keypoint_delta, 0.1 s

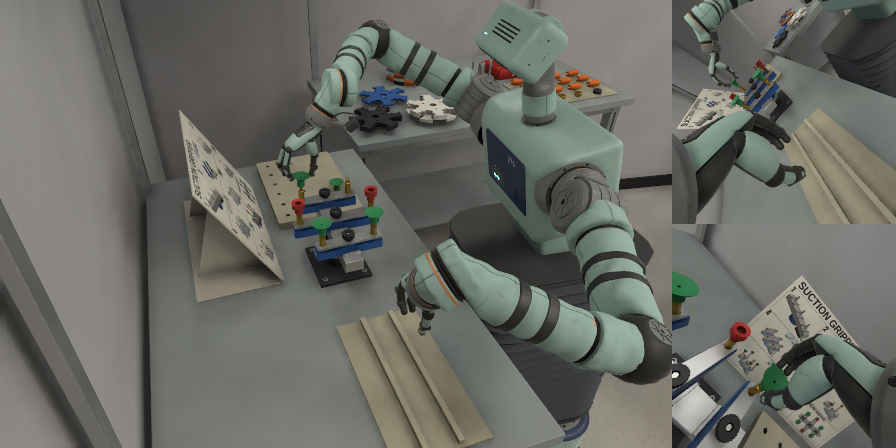R -97 568 980, -3 100 -3, -93 -4 -37, 34, tips 14 13 105, 18 60 105, 3 59 104. L 110 611 584, -1 100 0, 31 0 -95, 36, tips 13 -15 104, 18 -64 105, 3 -63 105. Base. Camera 750, -2 58 81, 100 3 0

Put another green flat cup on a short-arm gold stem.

R494502499495497496523501507t500504500i500497500m500498500 L500500500501500496499500505t500500500
